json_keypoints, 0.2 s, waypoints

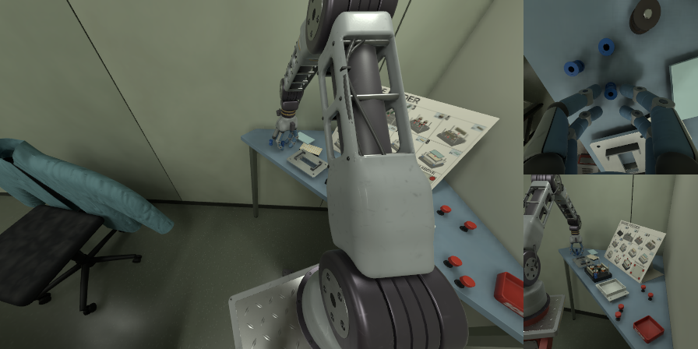R 919 -143 22, 0 0 -100, 12 -99 0, 25, tips 19 -20 147, 18 21 147, -18 21 147, -18 -21 147. Base. Camera 307 166 527, 66 -21 -73, -30 -95 0
{"arm": {"points": [918.9, -143.9, 142.3, 916.0, -121.1, 22.4, 921.4, -165.9, 22.3], "thumb": [18.8, -20.1, 147.0], "index": [18.4, 21.0, 146.8], "middle": [-18.4, 21.0, 146.9], "ring": [-18.4, -21.0, 146.8]}, "base": [0.0, 0.0, 0.000]}

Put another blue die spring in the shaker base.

{"arm": {"points": [918.9, -143.9, 142.4, 916.7, -126.3, 22.5, 920.8, -160.7, 22.4], "thumb": [18.8, -14.0, 147.0], "index": [18.4, 15.4, 146.8], "middle": [-18.4, 15.3, 146.8], "ring": [-18.4, -16.7, 146.8]}}
